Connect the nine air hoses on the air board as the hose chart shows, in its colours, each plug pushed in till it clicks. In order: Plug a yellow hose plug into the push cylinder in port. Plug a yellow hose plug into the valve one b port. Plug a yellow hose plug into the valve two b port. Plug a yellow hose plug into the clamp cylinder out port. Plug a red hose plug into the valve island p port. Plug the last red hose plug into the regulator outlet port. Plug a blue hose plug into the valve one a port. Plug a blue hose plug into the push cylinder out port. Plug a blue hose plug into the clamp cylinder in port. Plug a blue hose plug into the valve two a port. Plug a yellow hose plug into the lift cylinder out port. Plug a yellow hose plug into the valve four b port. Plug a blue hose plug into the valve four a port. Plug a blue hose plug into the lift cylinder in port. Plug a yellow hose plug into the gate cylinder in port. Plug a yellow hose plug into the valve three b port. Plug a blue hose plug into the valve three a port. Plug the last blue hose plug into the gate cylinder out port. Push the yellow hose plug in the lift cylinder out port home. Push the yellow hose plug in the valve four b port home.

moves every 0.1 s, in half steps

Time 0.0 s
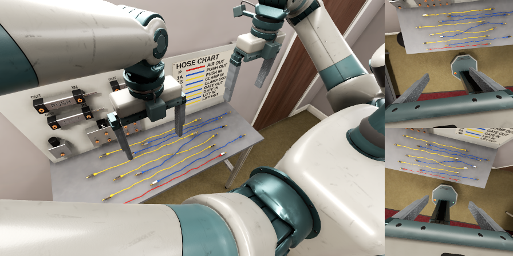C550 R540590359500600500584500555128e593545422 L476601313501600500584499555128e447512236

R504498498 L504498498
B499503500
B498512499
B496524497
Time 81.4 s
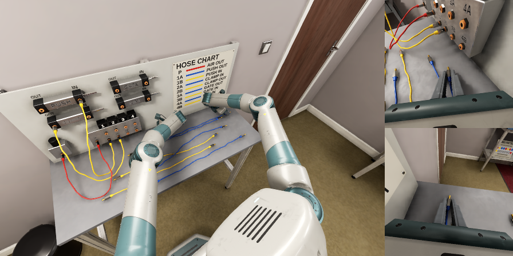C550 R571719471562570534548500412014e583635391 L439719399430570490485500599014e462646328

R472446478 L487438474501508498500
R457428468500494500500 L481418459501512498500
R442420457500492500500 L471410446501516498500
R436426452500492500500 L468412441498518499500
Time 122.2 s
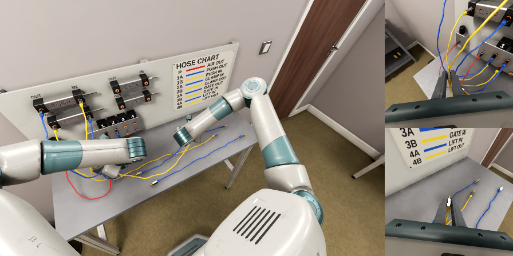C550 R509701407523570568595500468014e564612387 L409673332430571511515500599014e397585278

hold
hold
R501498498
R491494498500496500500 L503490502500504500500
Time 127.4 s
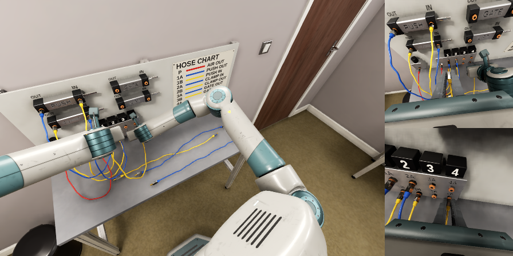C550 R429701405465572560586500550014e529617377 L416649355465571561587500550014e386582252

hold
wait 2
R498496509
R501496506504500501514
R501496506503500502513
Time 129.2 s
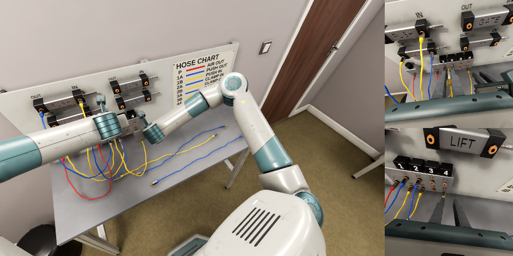C550 R444686395465570562587500549027e541602379 L418649370465571561587500550014e391581264

R612526549498532499500 L552520605
R605528548498532499500 L547518599
R594524542500530500500 L541516586
R570518528501524498500 L524510566
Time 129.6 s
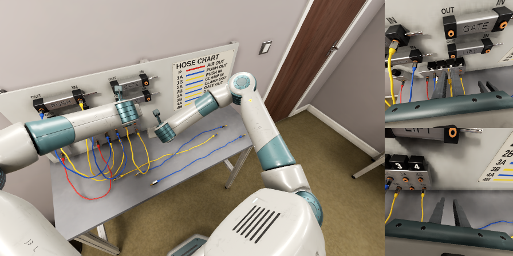C550 R461690403476570567594501534027e550604382 L425652387465571560587500550014e400583279

R546510516501518498500 L508506545
L498502524
hold
hold
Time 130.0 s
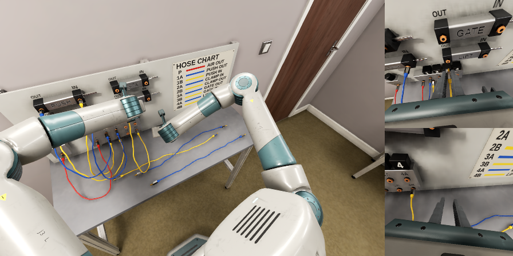C550 R467692405481570569596500526027e551605383 L426653393465571561587500550014e402585284

hold
hold
hold
hold
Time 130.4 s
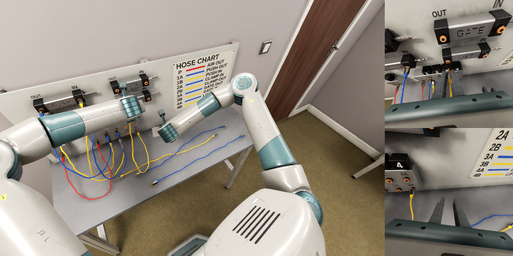C550 R467692405482570569597500526027e551605383 L426653393465571561587500550014e402585284

R500498497
hold
hold
hold
L497492508
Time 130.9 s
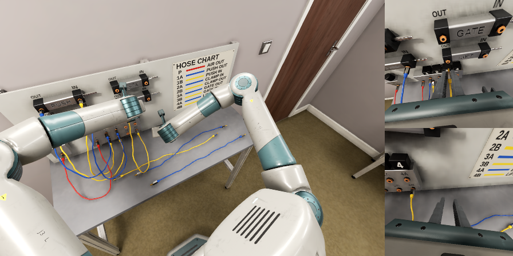C550 R467692405482570569597500526027e551605383 L426653393465571561587500550014e402585284

L493488518498500499500
L490490525
L490492525
L491496521
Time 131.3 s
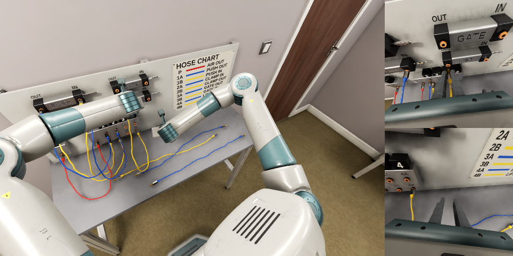C550 R467692405482570569597500526027e551605383 L424652396465572560587500550014e403586285

L492494517
L494496513
L496496512
hold
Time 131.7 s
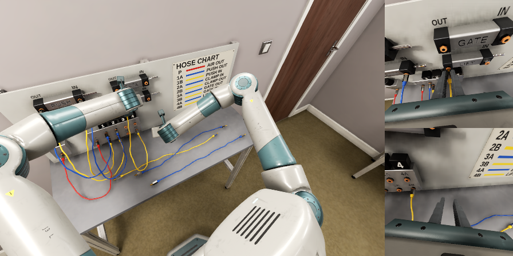C550 R467691405482570569597500526027e551605383 L423652399465572560587500550014e404587287

R500498500 L499498507
hold
L500498503
hold
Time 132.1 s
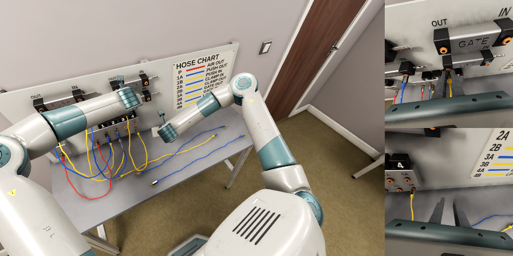C550 R467691405482570569597500526027e551605383 L422652400465572560586500550014e404587287

hold
L498498509
L492498517
L490498523
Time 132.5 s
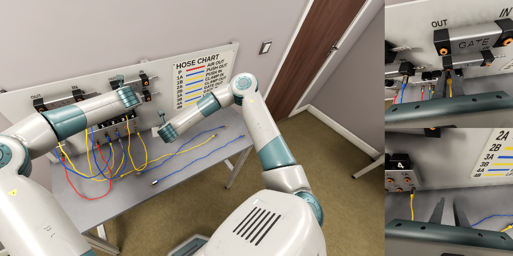C550 R467691405482570569597500526027e551605383 L422652400465573560587500550014e404587287

L488498524
L488498524
hold
hold
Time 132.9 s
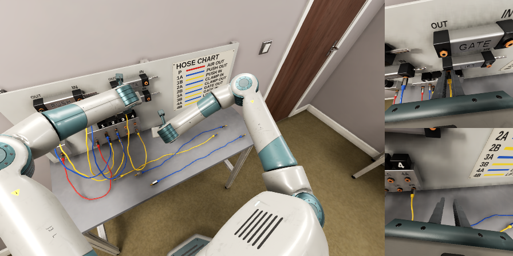C550 R467691405482570569597500526027e551605383 L421652401466573559587500550014e404588288

hold
L494496511
L497498507506500502514
L498498506506500502513
hold
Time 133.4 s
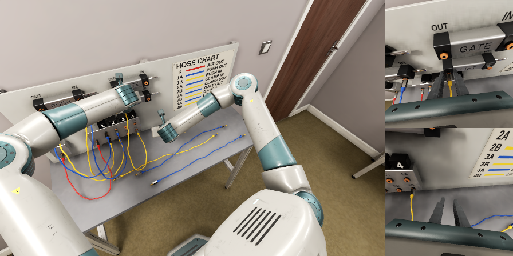C550 R467692405482570569597500526027e551605383 L421652403465572560587500550028e404588288

hold
R505496497500502500500 L505496494
R520498501500506500500 L511480483e508484496
R541500507500512500500 L521464468502494501500e512470492
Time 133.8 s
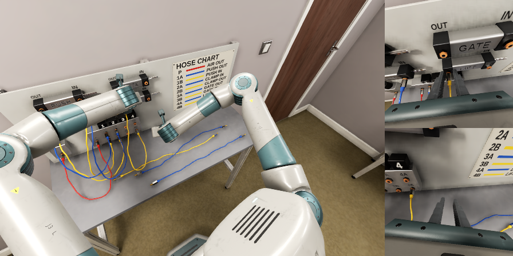C550 R467692405482570569597500525027e551605383 L421651402465571561587500550027e404587288

R568508521500522500500 L529452454502482501500e528458497
R589516533500532500503e533510511 L536452445500468500503
R597526542500536500500e534516512 L538466446500458500500
R598528545500538500493 L536486449499452502496
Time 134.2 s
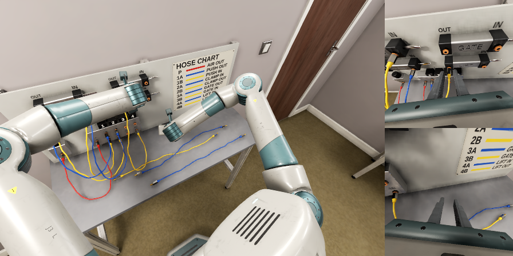C550 R480694410493570571599500510030e556606385 L426644394457571556579499562027e410580287

R599528543500538500500 L535512446499450502500
R606530544500540500500 L537532440499450502500
R616530544500542500500 L545552428500450500500
R626528544500546500500 L549568419500450500500
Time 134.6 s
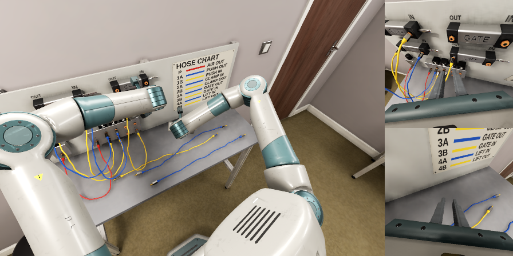C550 R496699418508571570599500488023e564610387 L433648385443571541559500581023e420577294

R633524545501548498500 L549584413500450500500
R637522543501548498500e555522508 L543596414500450500500
R631522541501548498500e549520506 L529604418500450500500
R624520537500550500500 L517608424498450499500
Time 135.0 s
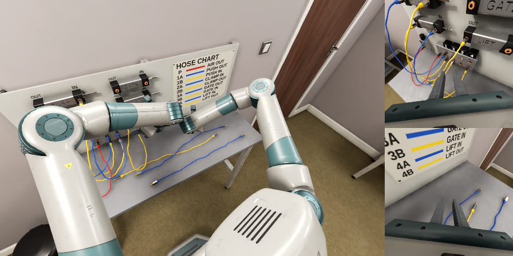C550 R518703426526570566593500462023e574613388 L440663372434571524534499594023e428582303

R615520535500550500500 L509610428497450500500e532564553
R605516532500550500500 L505612433498450499500
R597514529501548498500 L505614433500450500500
R592512525501548498500 L507616434500452500500
